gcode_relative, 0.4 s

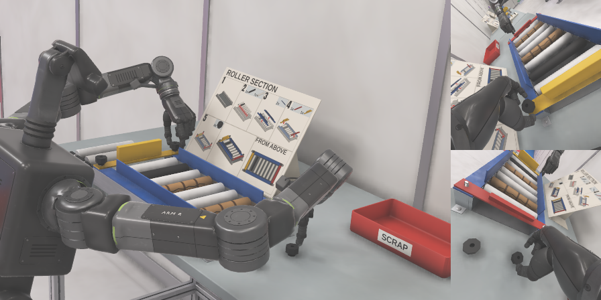R 562 -328 872, 0 -1 -100, 26 97 -1, 26, tips 15 18 124, 15 76 125, 7 43 74, -10 40 66, -22 39 59. L 626 252 902, 1 0 -100, -2 100 0, 26, tips 15 -18 124, 15 -76 126, 6 -44 74, -10 -40 66, -22 -39 60. Base. Camera -509 -1389 1598, 59 73 -33, 79 -61 6

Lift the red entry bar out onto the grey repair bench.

T1 G91 G1 X-21.3 Y41.7 Z42.0 A0.2 B0.4 C5.5 S17.3
T1 M100 (thumb) -0.1 4.9 0.0
T1 M100 (index) 0.0 -7.7 0.1
T2 G91 G1 X0.0 Y0.0 Z0.0 A0.0 B0.0 C0.0 S26.6
